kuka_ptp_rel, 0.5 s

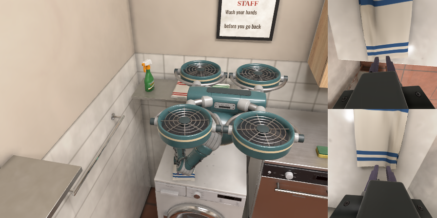R joints -7 -4 3 96 -3 -88 -102, 236 -194 904, 0 1 -100, 99 15 0, 23. L joints 28 5 -80 79 29 -80 -6, 209 -9 906, 0 -1 -100, -98 -18 0, 20. Torso joints 785. Camera -40 1141 2225, 23 -79 -56, -97 -25 -5

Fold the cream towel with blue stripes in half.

R: PTP_REL {A1 3.63, A2 -0.53, A3 -0.73, A4 -6.09, A5 -0.80, A6 2.44, A7 1.13}
R: GRIP(31.7)
L: PTP_REL {A1 1.48, A2 -1.56, A3 0.40, A4 -6.13, A5 1.42, A6 3.52, A7 -4.36}
